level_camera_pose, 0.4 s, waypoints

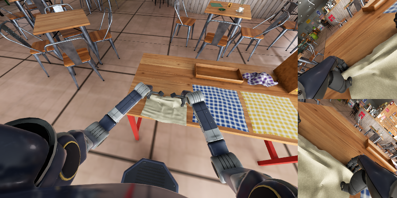R 234 646 436, 0 100 2, 20 -2 98, 43, tips 15 19 124, 21 76 125, 4 79 125, -12 76 122, -28 78 109. L 2 648 485, 0 100 2, -20 2 -98, 19, tips 16 -36 121, 21 -69 124, 4 -72 124, -12 -72 122, -28 -73 110. Base. Head 12 54. Camera 661, 0 81 58, 100 0 0
R558662359500600502520498598043t500500500i500500500m500500500r500500500l500500500 L500662371500600502480502402019t500500500i500500500m500500500r500500500l500500500 B500500500 E500500

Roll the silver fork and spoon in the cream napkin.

R558663358500600502520498598029t500505501i500494500m500489500r500492500l500492500 L500663370500600502480502402006t501490497i500510498m500508500r500506500l500507500 E499500
